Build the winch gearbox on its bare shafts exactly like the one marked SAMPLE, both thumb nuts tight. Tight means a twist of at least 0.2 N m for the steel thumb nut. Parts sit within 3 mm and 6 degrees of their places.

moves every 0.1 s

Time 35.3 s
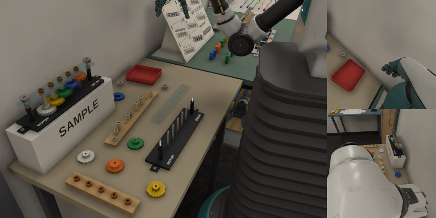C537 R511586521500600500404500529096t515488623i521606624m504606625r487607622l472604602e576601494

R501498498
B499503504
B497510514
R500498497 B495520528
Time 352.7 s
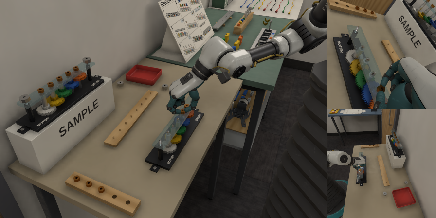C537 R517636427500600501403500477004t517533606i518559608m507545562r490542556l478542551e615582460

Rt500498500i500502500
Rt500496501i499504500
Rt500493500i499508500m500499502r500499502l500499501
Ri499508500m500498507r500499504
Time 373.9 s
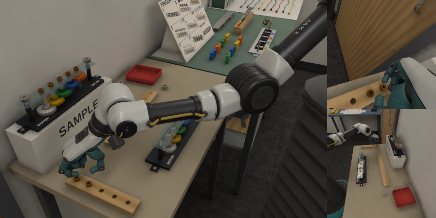C537 R451641368500600500403500474014t517527606i517567608m506544574r490541566l479539560e553587386

R501516499e499522500
R501513499e499523500
R501507499e499520500
R501500499
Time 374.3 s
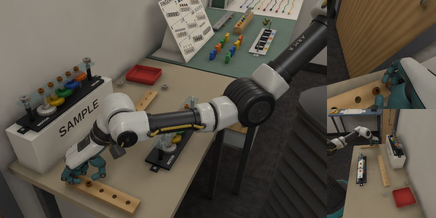C537 R451646367500600500403500474014t517527606i517567608m506544574r490541566l479539560e553596386

hold
hold
hold
hold
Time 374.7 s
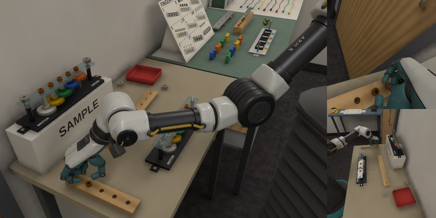C537 R451645367500600500403500474014t517527606i517567608m506544574r490541566l479539560e553597386

hold
R502500499
R504502499501499500500
R504503499
R503503499
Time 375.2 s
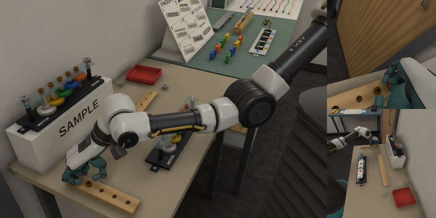C537 R452647367500600501404501473014t517527606i517567608m506544574r490541566l479539560e553597386

R502504499
R501505499
R501504499
R501502500
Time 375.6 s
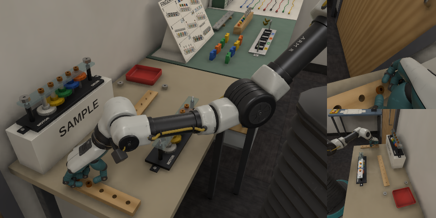C537 R452649367500600501404501473014t517527606i517567608m506544574r490541566l479539560e553597386

R501501500
R502501500
hold
R502501500
Ri500499500
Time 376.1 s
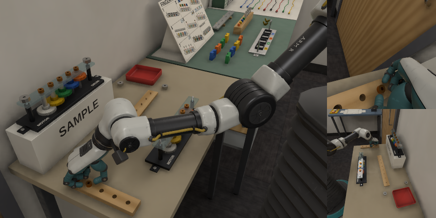C537 R452650367500600501404500473013t517527606i518567608m506544574r490541566l479539560e554597386

R501498499
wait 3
Ri499500500
hold
Rt500502500i500498500
R502498500t500505500i500495500
hold
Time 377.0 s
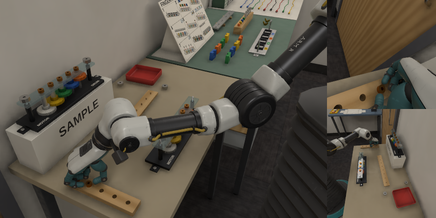C537 R452650367500600501404501473011t517528606i517565608m506544574r490541566l479539560e554597386

Ri501495500
Rt500502500i501495500
Ri501495500
Rt500498500i500499500
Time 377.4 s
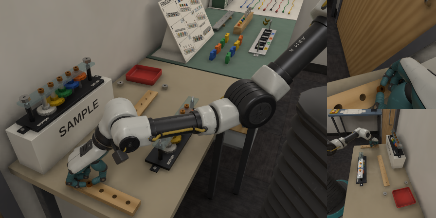C537 R452649367500600501404500473005t517531607i518560609m506543574r490541566l479539560e554597386

Rt500501498i500498498m500500499r500500499l500500499
Rt501503497i501497497m500500497r500500497l500500497
Rt501504498l501500497
Rt501504499i501496499m500500497r500500497
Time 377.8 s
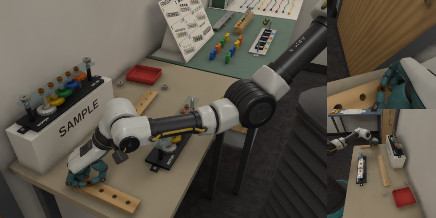C537 R452650367500600501404501473003t518533605i519559607m506544571r490541563l479539557e554597386

Rm500500497r500500497l501501498
Ri500495499m500500497l500500498
Rt500503499m500500497r500500497l500500498
Ri500494498m500500497r500500497l500500498
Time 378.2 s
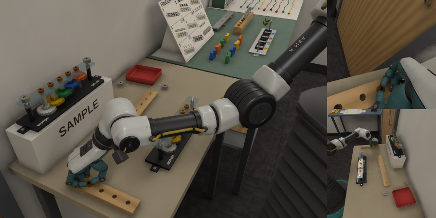C537 R452649367500600501404501473003t518533606i518559608m506544568r490540560l479539555e554597386

hold
Rt500504498m500500497r500501497l500501498
R502499500
hold
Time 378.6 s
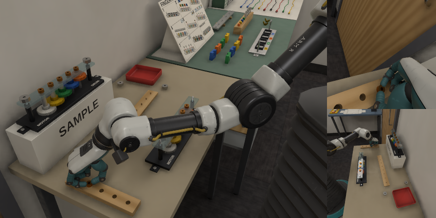C537 R452649367500600501404500473003t518533606i518559608m506544565r490541557l479540552e554597386

Rm500501498r500501499l500501499
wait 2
Ri501494497r500501499l500501499
R502500500
R502501500
R502502500
hold
R502503499
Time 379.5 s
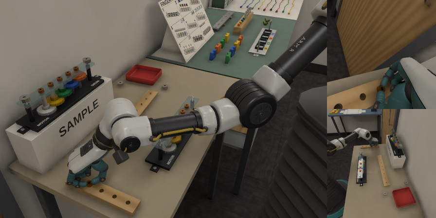C537 R452650367500600501404500473003t517533606i518559608m506545563r490543556l478542551e554597386

hold
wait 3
R502500500
R502496500
R501489500
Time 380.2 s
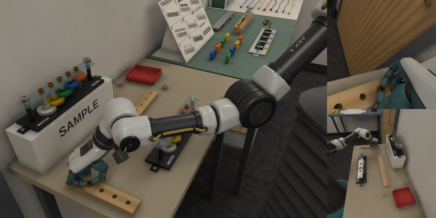C537 R453649367501600501404501473003t517533606i518559608m506545563r490543556l478542551e554598386

R501480500
R501471499
R503467500
R506464503
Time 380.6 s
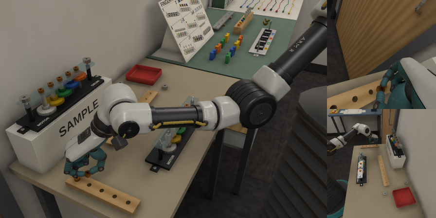C537 R453638368500600501404500473003t517533606i518559608m506545563r490543556l478542551e554598386

R512465508500501500500
R522472516
R531480524500501500500t500503499
R537490529500501500500
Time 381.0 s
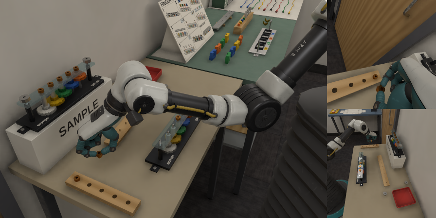C537 R462628375499600500403499475003t517533606i518559608m506545563r490543556l478542551e559603390

R540496532500501499500
R541498533500501499500
R541498532500502499500
R542499531
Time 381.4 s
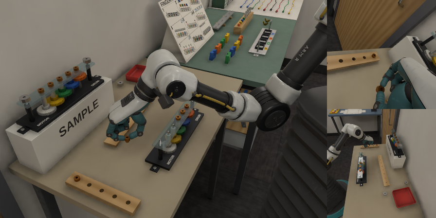C537 R479628389500600500403500477003t517533607i518558608m506545563r490543556l478542551e572612401

R542499532500501499500
R540499531500501499500
R538499530
R536499527500501499500
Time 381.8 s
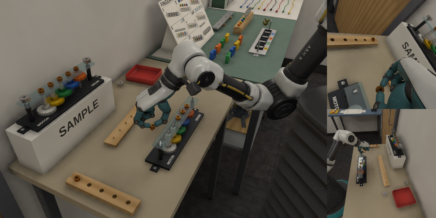C537 R495628402500600500402500478003t517533607i518558608m506545563r490543556l478542551e585617419

R534498525500502500500
R530499523
R526502519
R518507513500500499500
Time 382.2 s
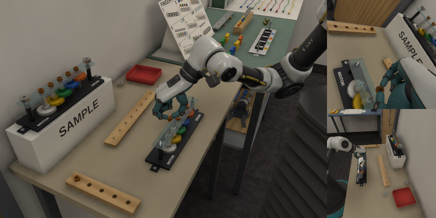C537 R507628411500600500402500480003t517533607i518558608m506545563r490543556l478542551e598613440

R511511507
R504510502
R501508500
R500504499
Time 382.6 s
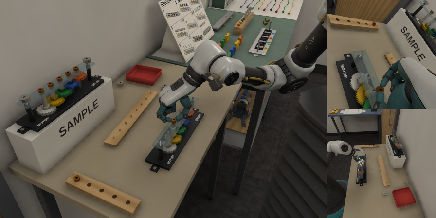C537 R509632412500600500402500480003t517533607i518558608m506545563r490543556l478542551e602611445

hold
hold
hold
hold
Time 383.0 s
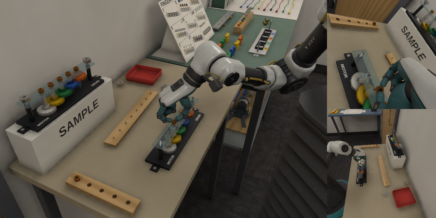C537 R509633412500600500402501480003t517533607i518558608m506545563r490543556l478542551e602611444

hold
R499499498
hold
hold
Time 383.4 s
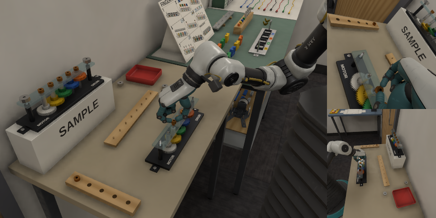C537 R509633412500600500402501480003t517533607i518557608m506545563r490543556l478542551e602611444

hold
Rt501504497i501496498
R499500499
R499501498
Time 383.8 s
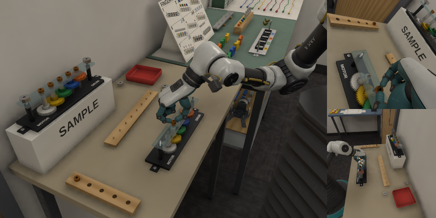C537 R508633412500600500402501480003t518533607i519558608m506545563r490543556l478542551e602612444

hold
R499500497
R499500497
R500501498
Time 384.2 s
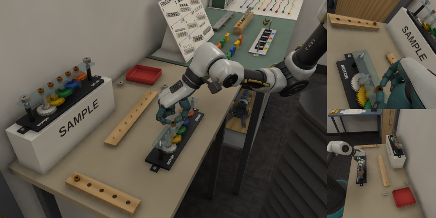C537 R508634411500600500402501480003t518533606i519558608m506545563r490543556l478542551e602612442

R500499499
hold
hold
hold
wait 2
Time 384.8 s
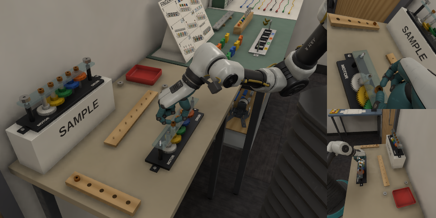C537 R508634412500600500402501480003t518533606i519558608m506545563r490543556l478542551e602612442

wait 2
R500499499
R500500499
R500501499
R501501499
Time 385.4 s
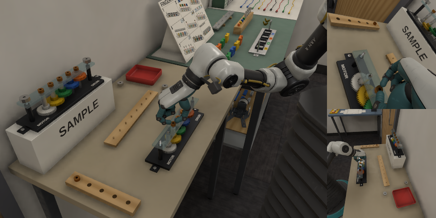C537 R508634412500600500402500480003t518533606i519558608m506545563r490543556l478542551e602612442

R500501499
hold
hold
Rt500503498
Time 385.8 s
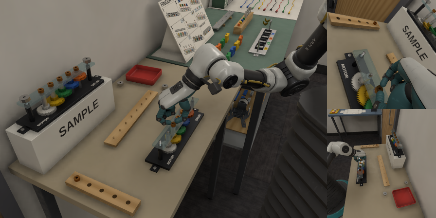C537 R508634412500600500402500480003t518533606i519558608m506545563r490543556l478542551e603612442

Rt500501499i500498499
Rt500499500i500501500
Rt500497500i500503500
Rt500495500i500505500
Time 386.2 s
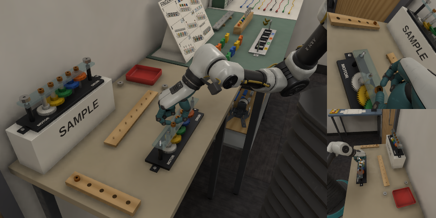C537 R508635412500600500402501480005t518532606i519559608m506545563r490543556l478542551e603612442

Rt500493501i499509500m500499503r500499502l500499502
Rt499496500i499507500m500499507r500499504l500499503
Rm500498507r500497505l501498506
Rm500500506r500499506l500499503
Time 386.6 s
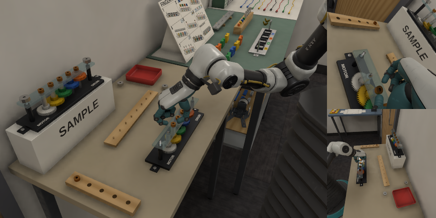C537 R508635412500600500402501480013t517527606i518567608m506543570r490540560l478540555e603612442

Rm500500505
Rr500500504l500500502
hold
Rr500500502
Rl500500502
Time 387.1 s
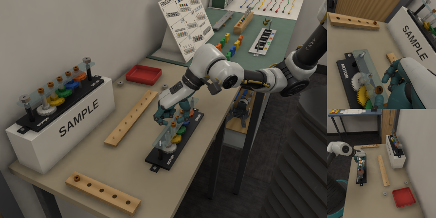C537 R508635412500600500402500480013t517527606i518567608m506543574r490540565l478540557e603612442

R500497499
R498489497
R494482495l501499501
R485484489
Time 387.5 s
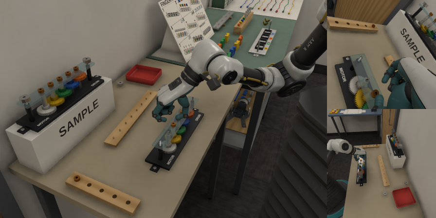C537 R506630411500600500402500480013t517527606i518567608m506543574r490540566l479539559e600612442

R476491483
R470495479
R466496477
R465497477
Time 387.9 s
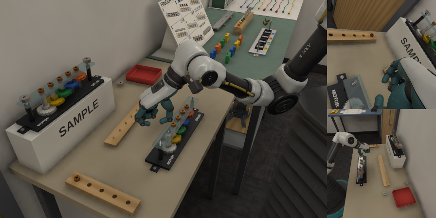C537 R493628402501600500402501480013t517527606i518567608m506543574r490540566l479539559e588616424

R464498476
R463499475
R462500475500500501500
R461500475
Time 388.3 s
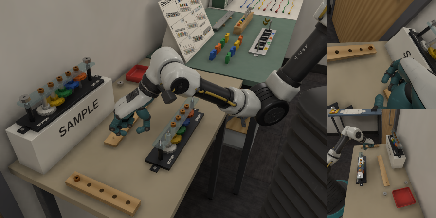C537 R477629393501600500402501480013t517527606i518567608m506543574r490540566l479539559e574613408

R460500474
R460500473
R461502474
R463506476
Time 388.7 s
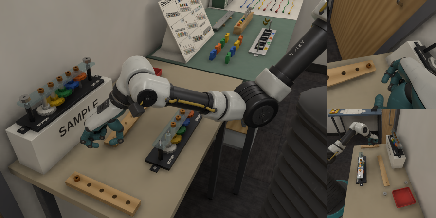C537 R460630382501600500402501480013t517527606i518567608m506543574r490540566l479539559e561605396

R465511478
R468514480
R472516482
R477519484
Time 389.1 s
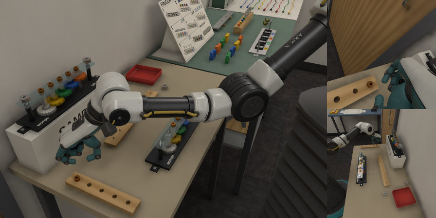C537 R447637374501600500402501479013t517527606i518567608m506543574r490540566l479539559e550595389

R483521487
R490522492
R497519497
R501512500
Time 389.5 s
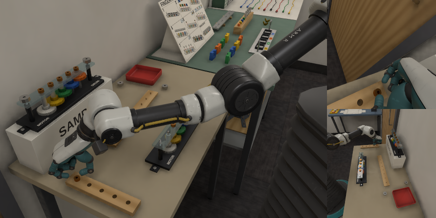C537 R443646371501600500402501480013t517527606i518567608m506543574r490540566l479539559e545588387

hold
hold
hold
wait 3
R502498500
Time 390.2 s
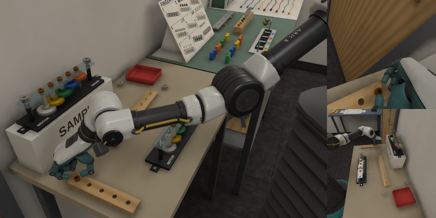C537 R443646371500600500402500480013t517527606i518567608m506543574r490540566l479539559e545588387

hold
R502498500
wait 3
R501498500
R501499501
R501501502
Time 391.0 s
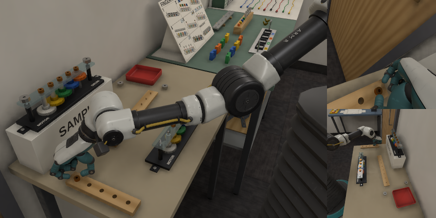C537 R443647371500600500402500480013t517527606i518567608m506543574r490540566l479539559e545589387

R502502501
R502502500
R502502500
R501502499
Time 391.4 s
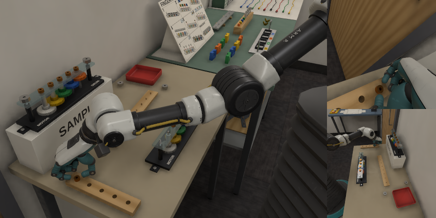C537 R443648372500600500402500480013t517527606i518567608m506543574r490540566l479539559e545589387

R501501499
R501500499
R502500500
R502500500
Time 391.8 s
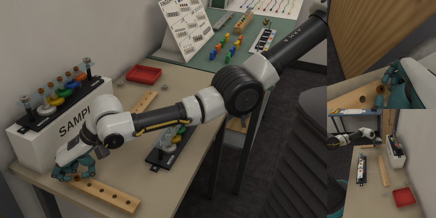C537 R443649372500600500402500480013t517527606i518567608m506543574r490540566l479539559e545588387

R502500500
hold
R501500500
R501501500
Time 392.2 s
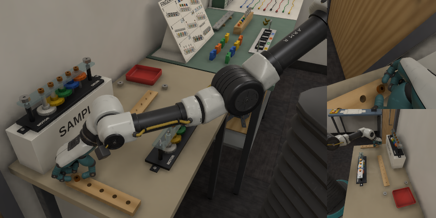C537 R443650372500600500402500480013t517527606i518567608m506543574r490540566l479539559e545588387

Ri499500500
R502498500
hold
hold
